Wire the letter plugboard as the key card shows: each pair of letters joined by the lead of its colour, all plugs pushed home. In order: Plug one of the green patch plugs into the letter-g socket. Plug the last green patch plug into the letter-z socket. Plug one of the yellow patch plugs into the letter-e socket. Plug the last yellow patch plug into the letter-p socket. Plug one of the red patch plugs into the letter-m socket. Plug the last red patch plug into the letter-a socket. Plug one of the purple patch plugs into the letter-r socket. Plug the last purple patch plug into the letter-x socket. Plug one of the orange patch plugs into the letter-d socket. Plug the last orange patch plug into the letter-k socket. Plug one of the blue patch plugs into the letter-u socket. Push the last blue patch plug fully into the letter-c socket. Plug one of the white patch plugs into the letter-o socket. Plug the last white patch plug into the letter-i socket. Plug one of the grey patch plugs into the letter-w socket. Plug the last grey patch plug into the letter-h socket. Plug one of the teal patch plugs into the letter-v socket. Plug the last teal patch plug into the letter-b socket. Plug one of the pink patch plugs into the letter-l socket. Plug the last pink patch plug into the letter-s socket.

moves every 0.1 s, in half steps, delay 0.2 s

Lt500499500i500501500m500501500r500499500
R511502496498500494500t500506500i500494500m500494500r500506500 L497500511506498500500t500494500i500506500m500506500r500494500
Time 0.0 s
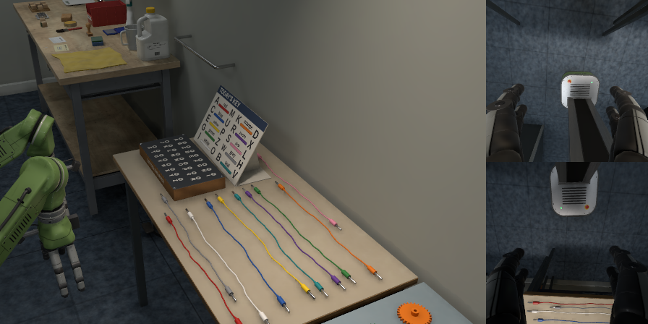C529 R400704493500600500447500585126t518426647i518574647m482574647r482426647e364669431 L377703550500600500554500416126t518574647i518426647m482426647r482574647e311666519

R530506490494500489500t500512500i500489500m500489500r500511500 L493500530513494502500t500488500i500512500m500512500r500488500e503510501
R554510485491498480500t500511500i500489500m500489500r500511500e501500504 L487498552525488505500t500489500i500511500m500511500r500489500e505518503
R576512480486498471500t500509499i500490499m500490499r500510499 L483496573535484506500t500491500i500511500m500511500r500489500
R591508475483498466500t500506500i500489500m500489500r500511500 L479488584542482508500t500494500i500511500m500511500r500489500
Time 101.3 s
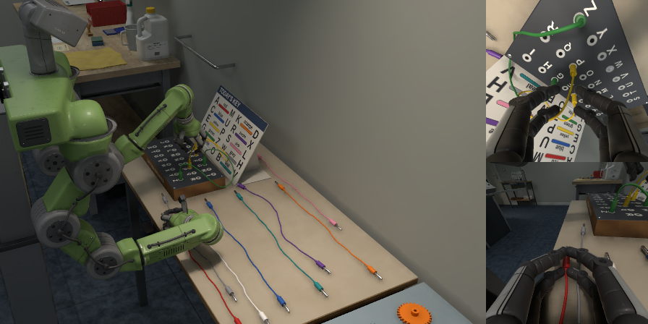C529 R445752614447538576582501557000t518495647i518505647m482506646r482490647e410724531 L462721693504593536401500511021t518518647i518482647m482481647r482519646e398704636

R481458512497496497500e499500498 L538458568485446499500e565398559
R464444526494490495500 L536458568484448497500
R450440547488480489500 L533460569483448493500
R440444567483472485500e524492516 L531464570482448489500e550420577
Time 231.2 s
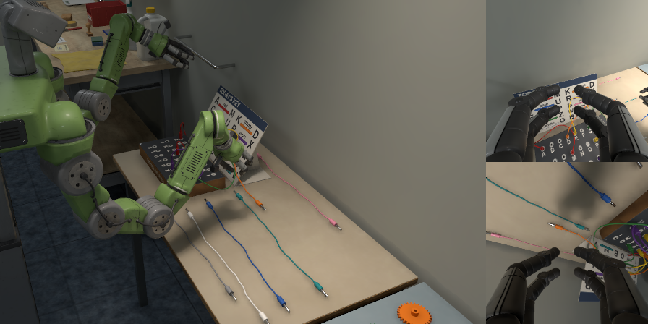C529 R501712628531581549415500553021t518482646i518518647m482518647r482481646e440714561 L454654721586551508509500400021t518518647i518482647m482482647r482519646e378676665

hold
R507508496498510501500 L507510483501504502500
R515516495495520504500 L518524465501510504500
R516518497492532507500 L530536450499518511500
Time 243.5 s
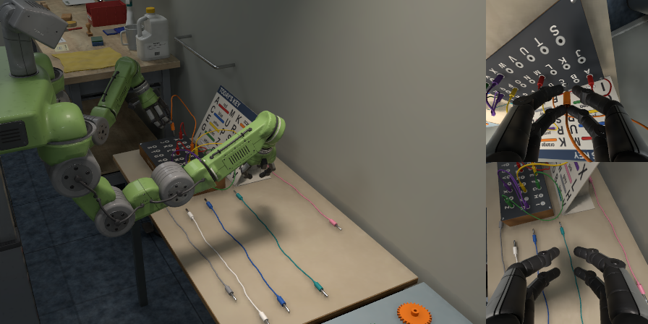C529 R513712622488585552597500522021t518482646i518518647m482518647r482481646e456684556 L428722731550586498505500600012t518515647i518487646m482492647r482508647e374698665

L489524493504500511500
L494522494502500508500
L497518497
L499514498
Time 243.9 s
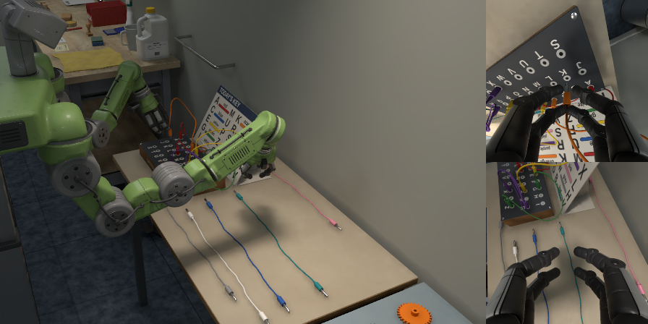C529 R513712622488585552597500522021t518482646i518518647m482518647r482481646e456684556 L426728730543590500505498600012t518515647i518487646m482492647r482508647e375701663

L499514498
L499512498
L499510496
L499504496
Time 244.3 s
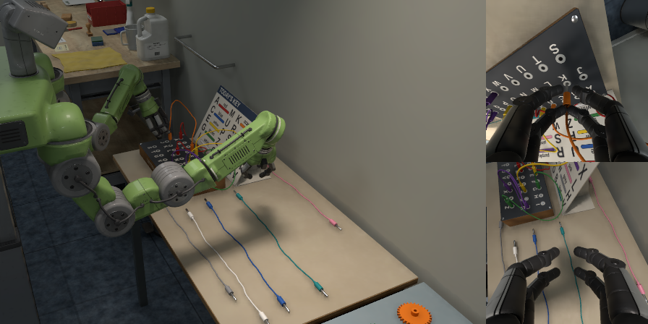C529 R513712622488585552597500522021t518482646i518518647m482518647r482481646e456684556 L426732731543590500505498600012t518515647i518487646m482492647r482508647e375703663

hold
hold
hold
hold
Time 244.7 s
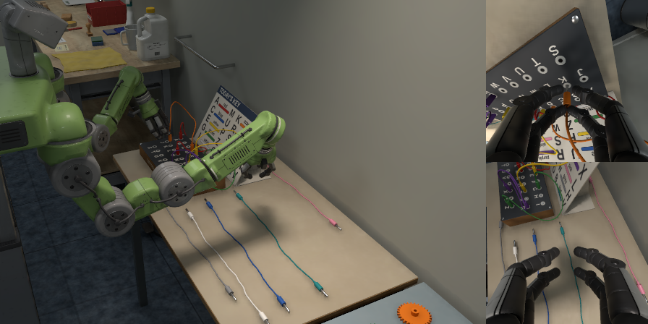C529 R513712622488585552597500522021t518482646i518518647m482518647r482481646e456684556 L426732730543590500505498600012t518515647i518487646m482492647r482508647e374703663

L499510498
L499524498
L499528496
R499500498 L501530496
L501530497
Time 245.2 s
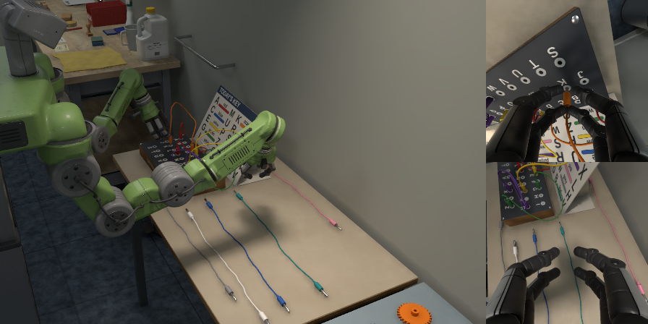C529 R513712622488585552597500522021t518482646i518518647m482518647r482481646e456684556 L426735730543590500505497600012t518515647i518487646m482493646r482509647e374705662

L501534497i500498500r500492497
L503526497m500514493
L503520497r500491497
Lm500513494
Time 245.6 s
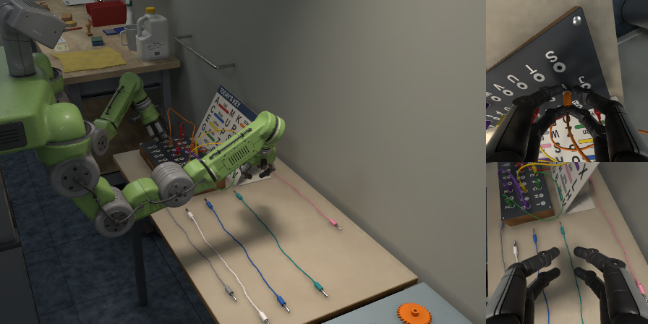C529 R513712622488585552597500523021t518482646i518518647m482518647r482481646e456684556 L426738730544590500505497600013t518515647i518486646m482494645r482511647e374707662

L502514499m500512495r500489496
L500502500m500507498r500493498
L497492499
L497492499
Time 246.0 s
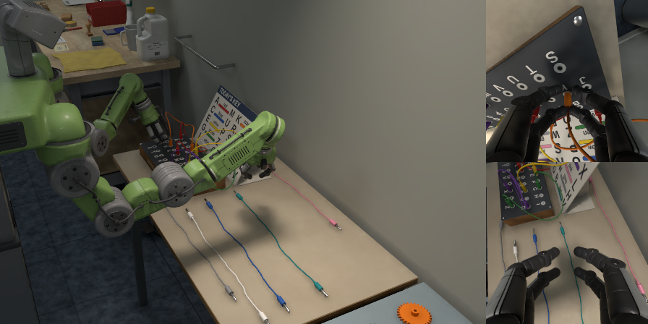C529 R513712622488585552597500522021t518482646i518518647m482518647r482481646e456684556 L426738730544590500505497600014t518515647i518485646m482494645r482511647e374707662

hold
R498496494
L499494496m500508496
Lr500494498
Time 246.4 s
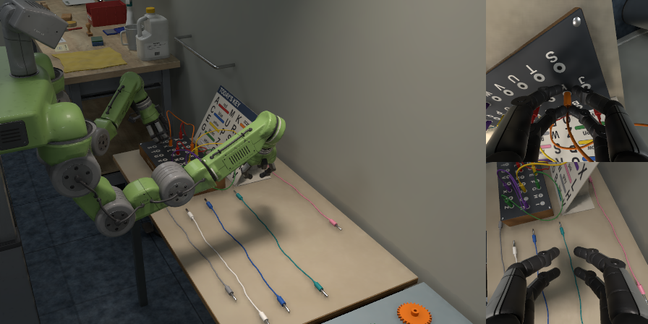C529 R513712622488585552597500522021t518482646i518518647m482518647r482481646e456684556 L426738730543590500505498600014t518515647i518485646m482494646r482510647e374706662

hold
hold
hold
hold
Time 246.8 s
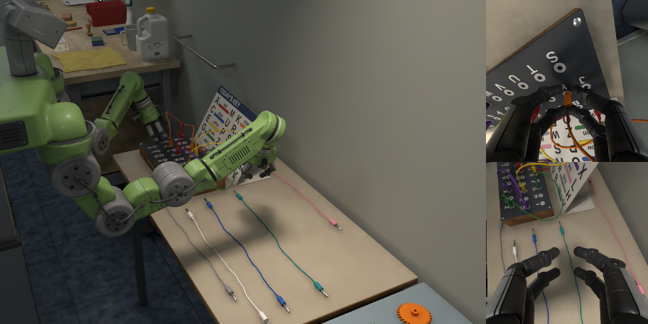C529 R514712622488585552597500522021t518482646i518518647m482518647r482481646e456684556 L426738730543590500505498600014t518515647i518485646m482495645r482511647e374706662

R495502497502500499500 L499494498500498500500m500490501r500504499
R491504499504498501500 L499490498501496502500t500504500i500496500m500484501r500509499
R482510502509496501500e499502498 L498482494499490504500m500483501r500511499e507504502
R471518503514492504500 L496478493501482508500m500492501r500506500
R456536508521486506500 L499468492499470511500m500499500r500501500
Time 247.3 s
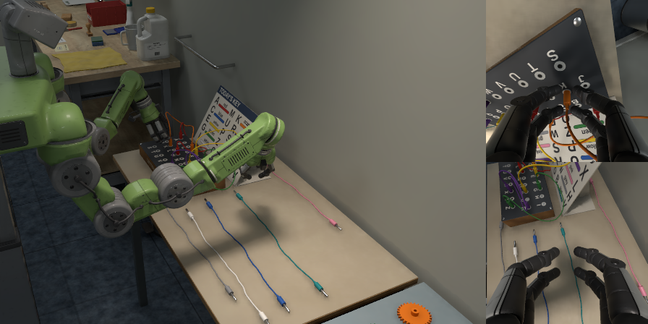C529 R512713623487583554597500524021t518482646i518518647m482518647r482481646e455685555 L426736730541591501502498600019t518518647i518483646m482482646r482517646e375706662

R445552511528482508500 L503462491497458511500m500502500
R433562515533482512500 L510462491497450511500m500502500
R426562519536484516500 L514464491497446509500
R421558523536486516500 L518468492495444510500m500501500
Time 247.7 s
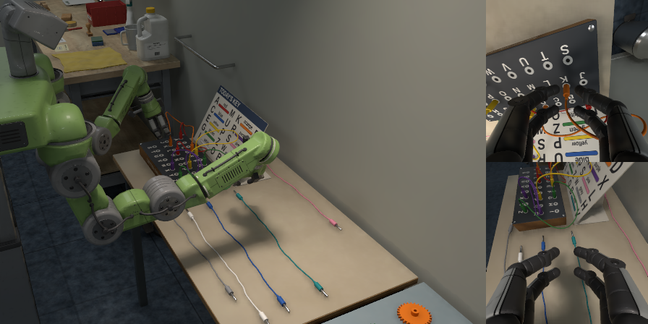C529 R500723626475570567594500535021t518482646i518518647m482518647r482481646e448696550 L427729729532594511473498596021t518519647i518481646m482480647r482519646e377704659

R420556525536490516500 L521472493494444508500
R429552522535494516500 L523476495494444506500
R444548516530496514500 L525478494494444506500
R465540509520498510500 L529480493494444506500
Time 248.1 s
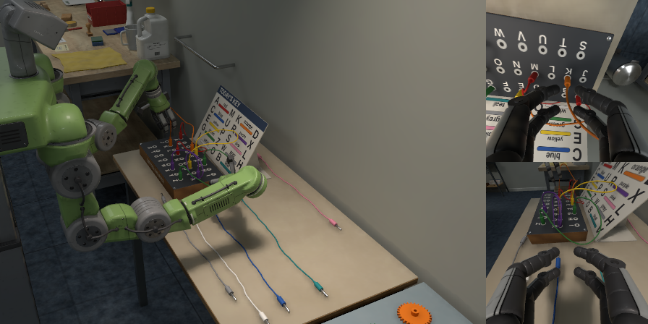C529 R484734632463548580591500542021t518482646i518518647m482518647r482481646e438709546 L431723729520596518436499577021t518519647i518481646m482481647r482519646e383698658

R484530503510498505500 L530480495494444506500
R496516499505498503500 L530482497491444505500
R497504499 L531484499490444503500
L532486500489444504500
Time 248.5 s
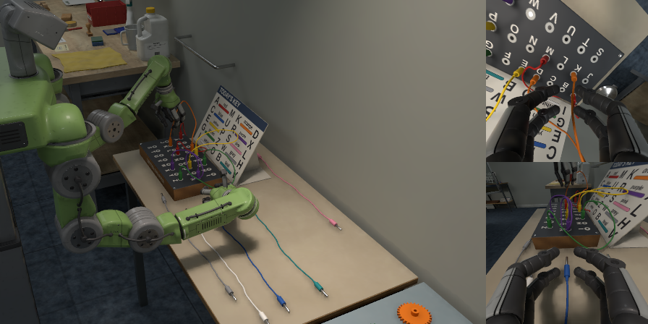C529 R479741634460538584590500543021t518482646i518518647m482518647r482481646e436714545 L437719728508598518410499544021t518519647i518481646m482481647r482519646e390689660

L530488501488444502500
L530488501487446500500e532450530
Re503496501 L530490503485446499500e532450534
L530490503482446497500e529456537
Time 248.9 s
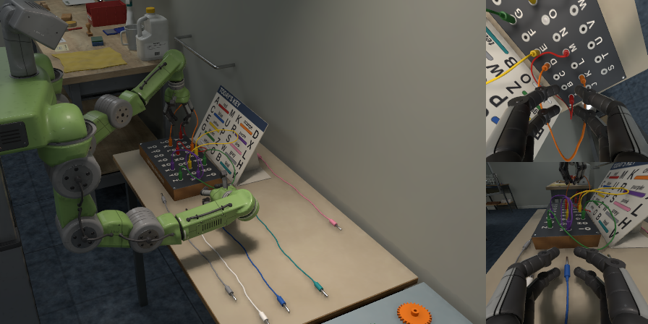C529 R479741634460537584590500543021t518482646i518518647m482518647r482481646e436713545 L444717728500600510400499503021t518519647i518481646m482481647r482519646e397677665

R499500498 L528492504481446493500e525468540
Re500516500 L525494507481448492500e517476541
L523494507478448490500e510476539
L521494508477450486500e501480537
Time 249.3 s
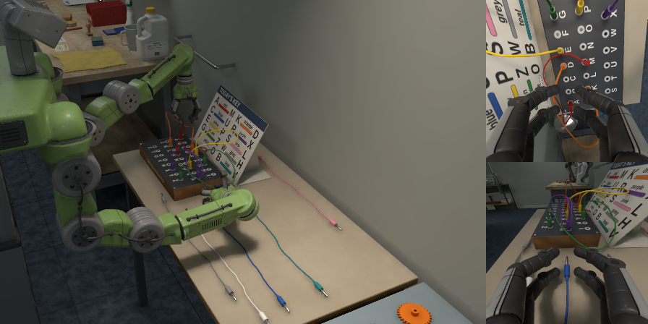C529 R479741634460537584590500543021t518482646i518518647m482518647r482481646e436714545 L451716730501600495407500464021t518519647i518481646m482481647r482519646e402669673

Re503500501 L519494507476452483500e494492535
L515496508476454478500
Re505496503 L513498507477456474500e474512523
Re505494503 L508498506476458470500e466532517
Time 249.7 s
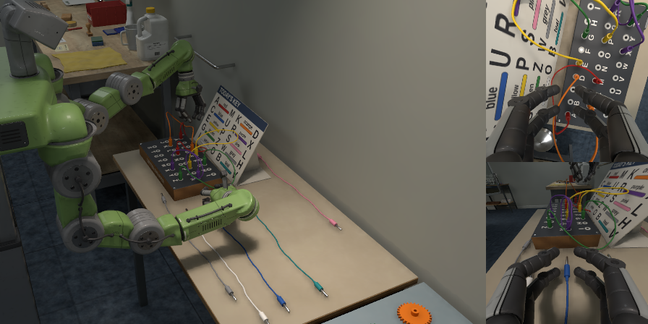C529 R479741634460537584590500543021t518482646i518518647m482518647r482481646e436715545 L456716731517596480426499433021t518519647i518481646m482481647r482519646e401665680

L506500505475460466500
L501498504475464462500
Re500510500 L496498501476468457500e473526500
L492498501477472455500
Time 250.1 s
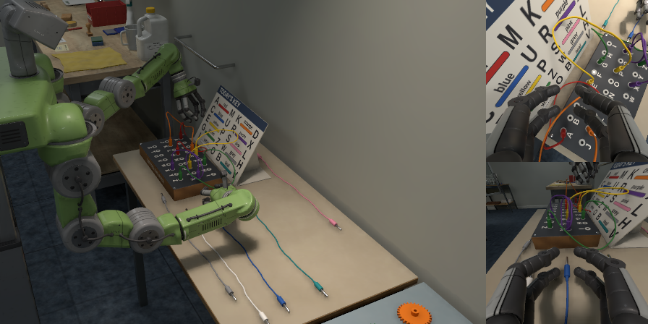C529 R479741634460537584590500543021t518482646i518518647m482518647r482481646e436714545 L458715733546584472449500414021t518519647i518481646m482481647r482519646e393673682

L487496498480476452500
L482492495482480449500
L477484495481486447500
L473472494483492453500
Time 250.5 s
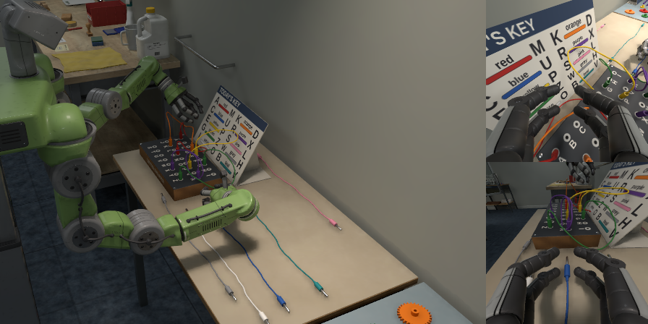C529 R479741634460537584590500543021t518482646i518518647m482518647r482481646e436715545 L456713733580554473467500405021t518519647i518481646m482481647r482519646e381683678

L473462494487496460500
L479462492494500475500
L485468492498502488500
L492478494499502496500
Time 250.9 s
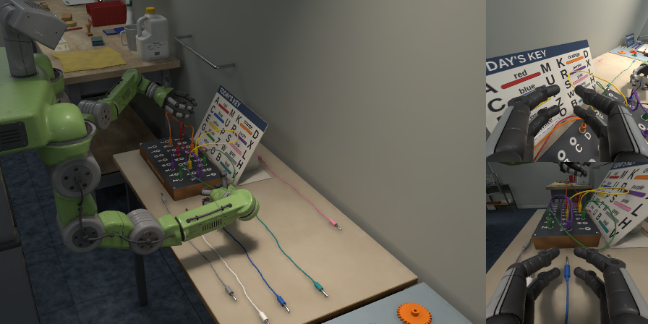C529 R479741634460537584590500543021t518482646i518518647m482518647r482481646e436715545 L452706733591532472471500404021t518519647i518481646m482481647r482519646e374689676

L497492497
hold
hold
R501510485500502500500
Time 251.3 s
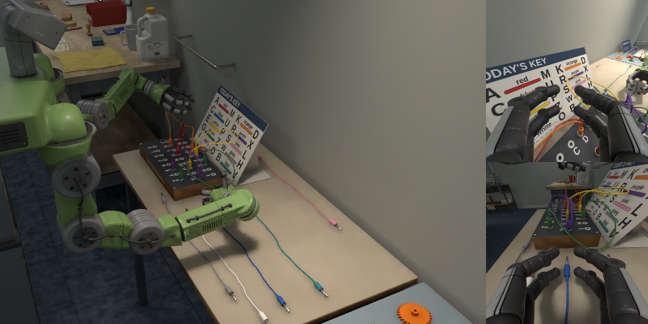C529 R479741634460537584590500543021t518482646i518518647m482518647r482481646e436715545 L451704732591530471470500405021t518519647i518481646m482481647r482519646e374689676

R507522475
R507534475
R501538485499502498500
R494538502
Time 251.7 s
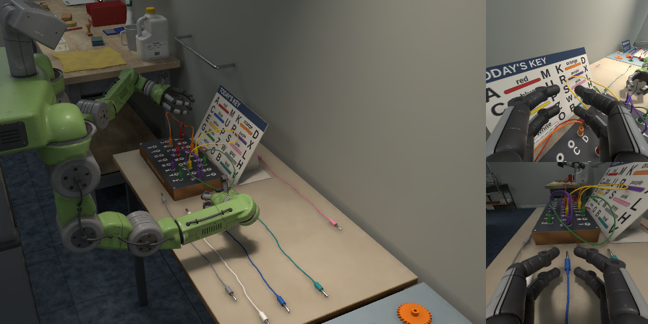C529 R480745630460537584590500543021t518482646i518518647m482518647r482481646e435717544 L451704732591530471470500405021t518519647i518481646m482481647r482519646e374689676

R487532519
R485520526
R488508521
R492504513
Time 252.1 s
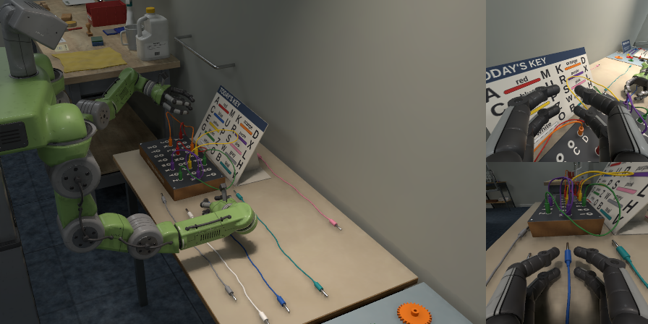C529 R478752634461538584591500542021t518482646i518518647m482518647r482481646e435718545 L451704732591530471470500405021t518519647i518481646m482481647r482519646e374689676

R492504509
R495504506r500501501
hold
hold
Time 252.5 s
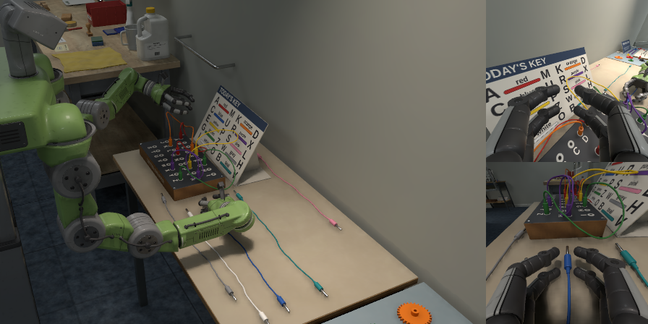C529 R477753636462538584591500542021t518482646i518518647m482518646r482481646e434719546 L451704732591530471470500405021t518519647i518481646m482481647r482519646e374689676

hold
R498504501m500501500
hold
R499504503
Rm500502501
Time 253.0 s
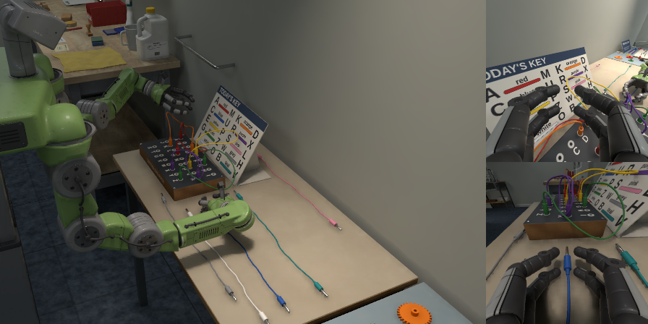C529 R477753637461538584591500542021t518482646i518518647m482518646r482482646e435718546 L451704732591530471470500405021t518519647i518481646m482481647r482519646e374689676

R498504501
Rr500500501
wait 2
R497504499t500504500i500495500m500495500r500506500
hold
Rt500504501i500495500m500494500r500506500
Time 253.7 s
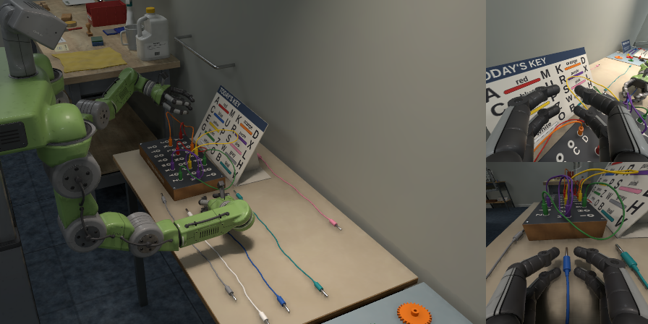C529 R477753637461538584591500542019t518483646i518518647m482518647r482482647e435718546 L451704732591530471470500405021t518519647i518481646m482481647r482519646e374689676

Rt500504500i500495500m500494500r500507499
Rt500505500i500495500m500494500r500507499
Rt500505500i500495500m500494500r500508499
Rt500505500i500495500m500499499r500503499
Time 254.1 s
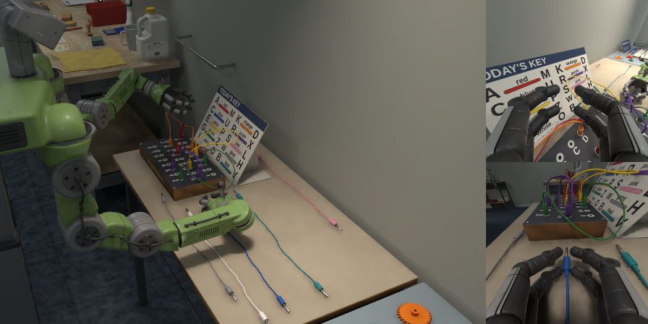C529 R477752637461538584591500542006t518489647i518511647m482512647r482485648e435718546 L451704732591530471470500405021t518519647i518481646m482481647r482519646e374689676

Rt500505500i500495500m500500499
Rt500501499i500497499m500494498r500507497
Rt500504497i500492496m500488496r500513495
Rm500488496
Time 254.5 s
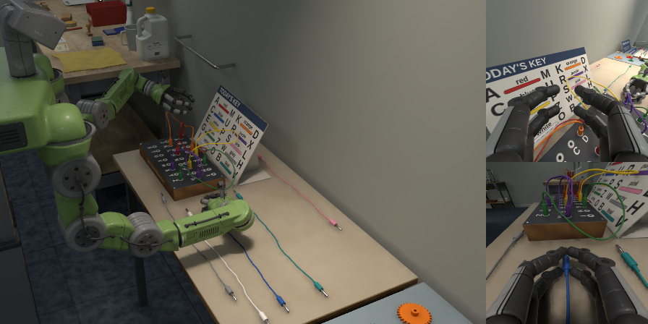C529 R477752637461538584591500542000t518493647i518507647m482511647r482485648e435718546 L451704732591530471470500405021t518519647i518481646m482481647r482519646e374689676

Rt500505498m500491496r500512496
Rt500506498i500492496m500490496r500513495
Rt500507497i500491495m500489495r500515494
R499496498499498498500t500507497i500489495m500488495r500516494
R499486498497496499500t500508496i500488494m500487494r500517493
R495462504492490496500t500509496i500487494m500485493r500517493
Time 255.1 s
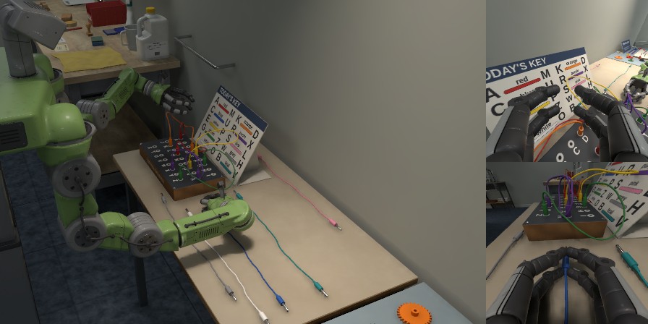C529 R477752637461538584591500542000t518494646i518505646m482506646r482489647e435718546 L451704732591530471470500405021t518519647i518481646m482481647r482519646e374689676

R488436508487482492500i500486493m500484492r500518492
R478418517479474486500t500510495i500485492m500482491r500520491
R465410530473466481500t500511494i500483491m500481490r500521490
R455408542469462476500t500512494i500482490m500480489r500522489
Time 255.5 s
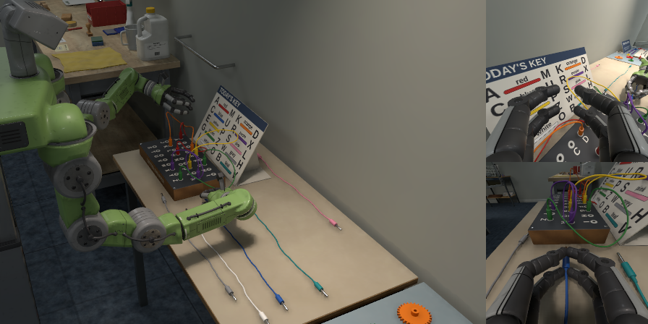C529 R475743639455546577586500550000t518494646i518505646m482507646r482489647e438712551 L451704732591530471470500405021t518519647i518481646m482481647r482519646e374689676

R447418546468460472500t500512494i500481490m500479489r500523489
R444428549469460470500
R444438549471460469500
R442446550475458468500
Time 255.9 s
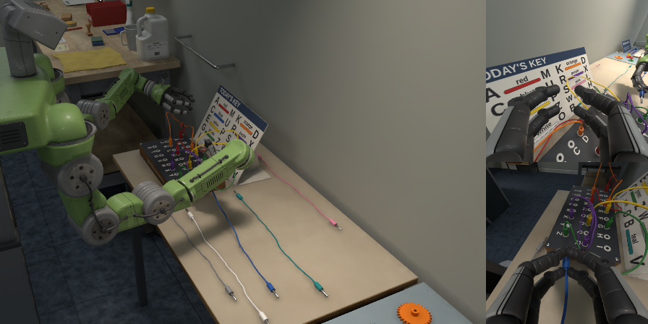C529 R464725649449572546566499575000t518494645i518505645m482507646r482490647e442694566 L451704732591530471470500405021t518519647i518481646m482481647r482519646e374689676

R442452550481458466500
R442460550483458466500
R444466549487458466500
R447468550491456465500
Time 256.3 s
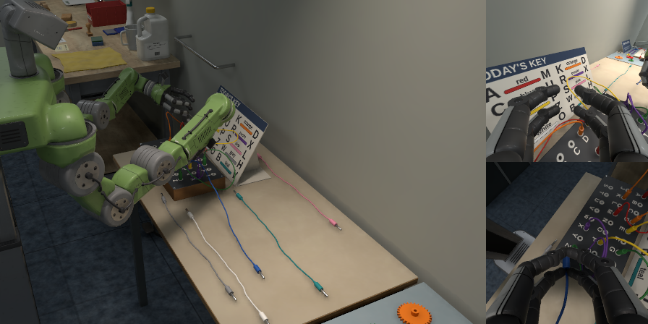C529 R453716658456587521543500590000t518494645i518505645m482507646r482490647e438677584 L451704732591530471470500405021t518519647i518481646m482481647r482519646e374689676

R448472548493454464500e458462572 Le501496504
R450476547495454466500e454472565 Le501494504
R454480546500454468500e452474553 Le501494504
R456482546505452469500e451474543 Le501494504
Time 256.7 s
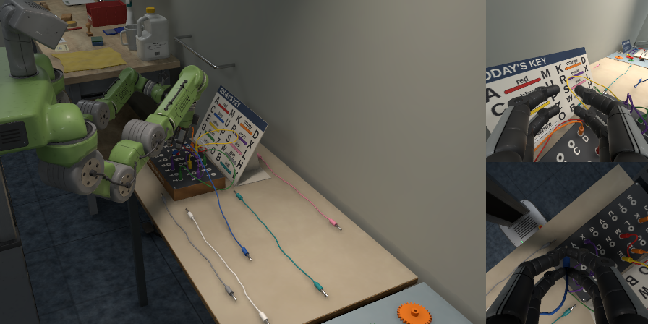C529 R443710669476597502510501599000t518494645i518505645m482507646r482490647e428667599 L451704732591530471470500405021t518519647i518481646m482481647r482519646e374688676

R460488544507452468500e450484535 Le501494504
R463492543507452470500
R466496544510450474500
R470498545514448477500
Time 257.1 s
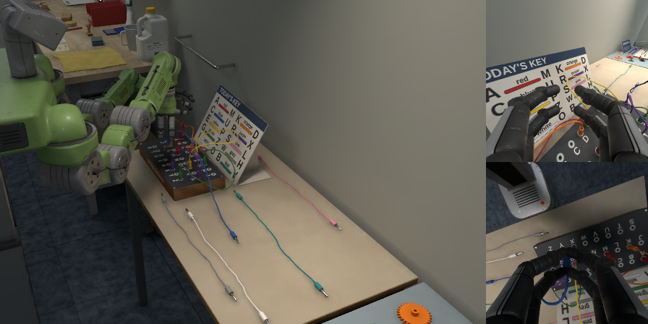C529 R434708680499600499474501597000t518494645i518505645m482507646r482490647e418663607 L451704732591530471470500405021t518519647i518481646m482481647r482519646e374688675

R474502544514448479500
R478506543517448480500e483512505 Le501510504
R480510542518448484500
R484516543519446486500
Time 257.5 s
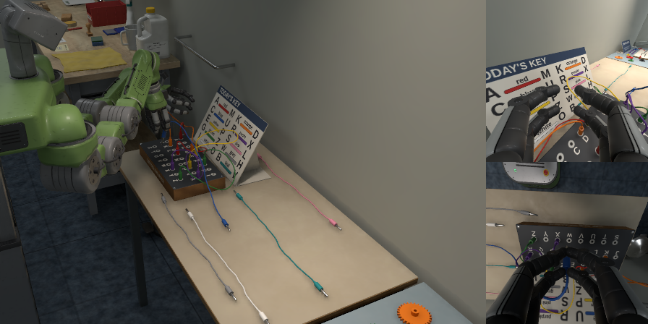C529 R428707692515598511436501577000t518494645i518505645m482507646r482490647e410666610 L451704732591530471470500405021t518519647i518481646m482481647r482519646e374688676

R489524543517446488500
R494530540516450491500
R498538534515456493500
R502542525511466496500
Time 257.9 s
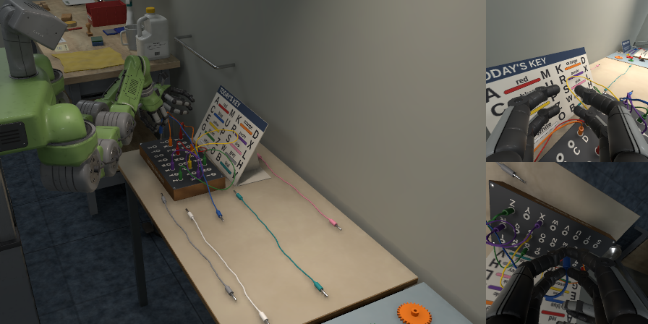C529 R425711701516595526414501551000t518494645i518505645m482507646r482490647e408672609 L451704732591530471470500405021t518519647i518481646m482481647r482519646e374689676

R502538514508480499500
R503528503504492501500
hold
hold
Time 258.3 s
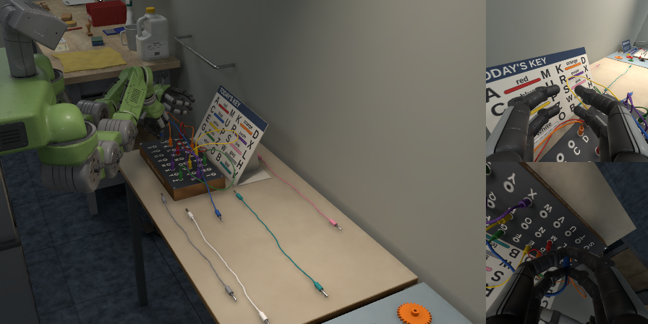C529 R425719706512593535405501532000t518494645i518505645m482507646r482490647e410676609 L451704732591530471470500405021t518519647i518481646m482481647r482519646e374689676

R499498496502500499500
hold
hold
hold
